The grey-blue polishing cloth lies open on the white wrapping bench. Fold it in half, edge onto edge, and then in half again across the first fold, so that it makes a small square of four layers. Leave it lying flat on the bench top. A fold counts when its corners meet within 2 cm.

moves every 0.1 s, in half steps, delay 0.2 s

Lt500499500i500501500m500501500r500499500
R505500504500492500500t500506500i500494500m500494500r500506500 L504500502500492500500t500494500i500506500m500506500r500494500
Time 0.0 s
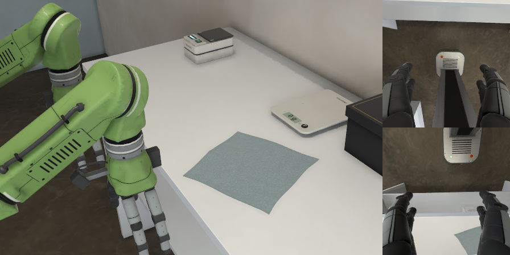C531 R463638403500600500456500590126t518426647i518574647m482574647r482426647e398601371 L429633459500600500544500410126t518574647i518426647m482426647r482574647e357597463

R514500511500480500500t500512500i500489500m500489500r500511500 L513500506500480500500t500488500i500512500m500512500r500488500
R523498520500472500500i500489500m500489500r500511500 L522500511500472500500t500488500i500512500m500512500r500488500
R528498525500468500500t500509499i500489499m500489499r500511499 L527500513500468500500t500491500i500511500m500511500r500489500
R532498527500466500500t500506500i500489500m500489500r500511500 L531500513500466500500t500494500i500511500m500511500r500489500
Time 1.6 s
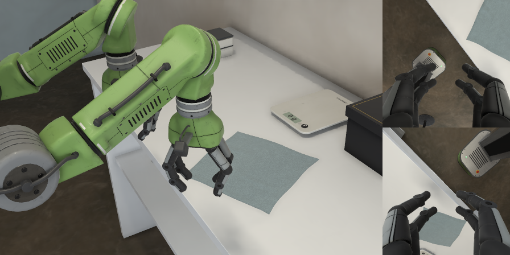C531 R491634426499600499403500524046t518464647i518526647m482526647r482474647e427594387 L455631471499600500597501476047t518537647i518474647m482474647r482526647e383596465

R548484539501462498500t500501499i500497499m500497499r500503499 L545488522499462497500t500498499i500504499m500504499r500496499
R545484540501464498500t500509497i500484494m500484494r500516494 L543488521499462497500t500491497i500517495m500516495r500483495
R545484540501464498500t500503500i500499500m500499500r500501500 L542488518501464498500t500496500i500501500m500501500r500499500e546486511
R544484537503462499500t500503501 L542490518501464498500t500493499i500507498m500507498r500493498e544484510
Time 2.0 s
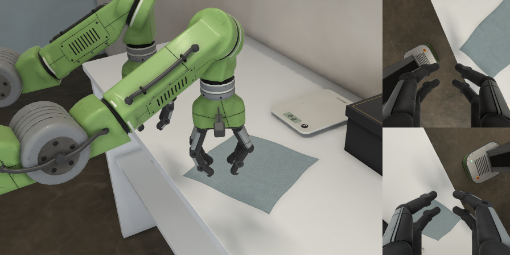C531 R501631435499600499400499497030t518474646i518520646m482520646r482480646e437589394 L465629475500600499600500503029t518525647i518480647m482480647r482520647e393594467

R542484536503462499500t500501502 L541490520501464498500t500486495i500514493m500515493r500486493e543484512
R541486535501464498500t500506498i500492497m500492497r500508497 L540490519501464498500t500500501i500495501m500495501r500505501e543486512
R541486535502466496500t500502500i500502500m500502500r500498500 L538490518501464498500t500503502i500491503r500509503e539484510
R538488532502466496500 L535492515501464498500e535486510
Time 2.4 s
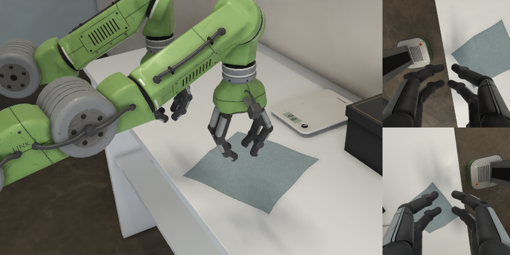C531 R511628443499600499404499470024t518478647i518519646m482519646r482481646e447583401 L475627479500600500596500529005t518514643i518493642m482493642r482507642e402591469

R536490531501466498500i500506502m500506502r500494502 L533492514501466498500e535484510
R533492527501466498500 L531492515501468498500e533484510
R530494526503468499500 L529494514501468498500e531484510
R527496522503468499500 L525496512501468498500e527486509
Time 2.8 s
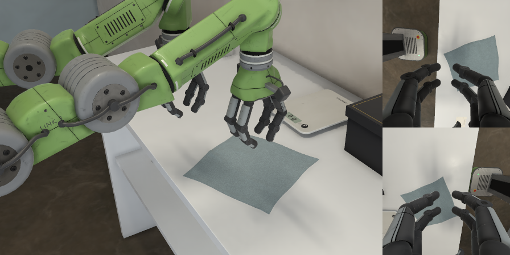C531 R520626451499600499416499445024t518480647i518520647m482520647r482480647e457575409 L483626483500600500584500555023t518520647i518481647m482481646r482519647e411587471

R523496520501470498500 L522496511501470498500e523488507
R520498519501472498500 L518498509498470499500
R515498514501472498500 L514498507500472500500
R509496509501480498500 L509496504501480498500
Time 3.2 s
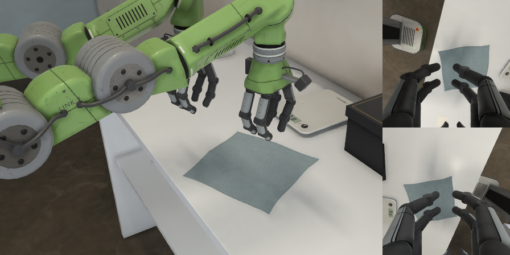C531 R526626455499600499430499428024t518480647i518520647m482520647r482480647e462571412 L489626486500600500569500572024t518520647i518481647m482481646r482520647e415584473

R503498504501490498500 L502498501501490498500
Re505514503 L496498498e504500502
hold
hold
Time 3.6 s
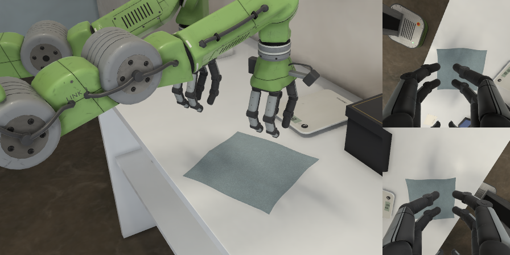C531 R528626457500600500438500422024t518480647i518520647m482520647r482480647e463570414 L490626486500600500562500578024t518520647i518481647m482481646r482520647e417584473

hold
hold
R496498498
R495496497 L496498500
hold
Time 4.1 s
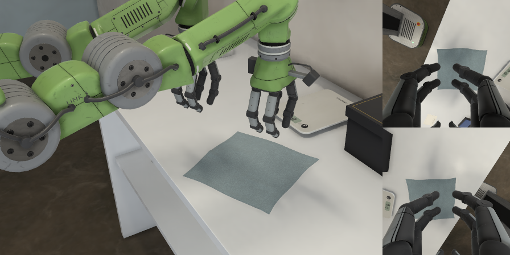C531 R528626457500600500438500422024t518480647i518520647m482520647r482480647e463571414 L490626486500600500562500578024t518520647i518480647m482481646r482520647e417584473

hold
L496498498
hold
R496500498
R496506498 L498506499
